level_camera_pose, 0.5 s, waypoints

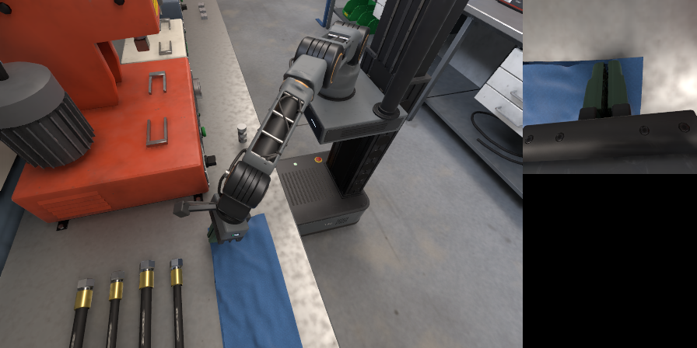R -100 555 233, -40 90 -15, -36 0 93, 3. Camera 578, 1 80 60, 100 -1 0
R475639308460590485464500593003

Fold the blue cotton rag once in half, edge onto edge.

R474639308460590484464500593005
